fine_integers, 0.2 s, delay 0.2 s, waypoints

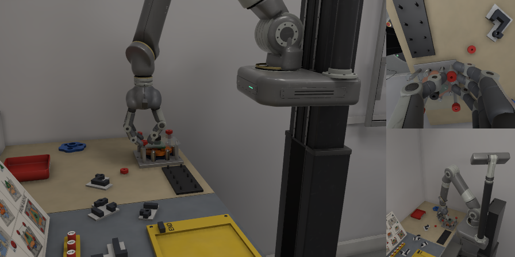R 462 -84 99, 0 0 -100, 100 -5 0, 20, tips 0 -20 175, 30 14 176, 0 23 178, -30 14 176. Base. Camera 500 1082 467, -16 -95 -28, -99 16 2
46220,-8365,9861,22763,21606,-30,1981,0,-2024,17480,3034,1392,17611,0,2287,17844,-3034,1389,17607,0,0,0

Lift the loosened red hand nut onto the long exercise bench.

46344,-8496,9874,10532,29597,-37,501,0,-1169,17177,3034,1434,17616,0,1299,17536,-3034,1425,17611,24,-3,1
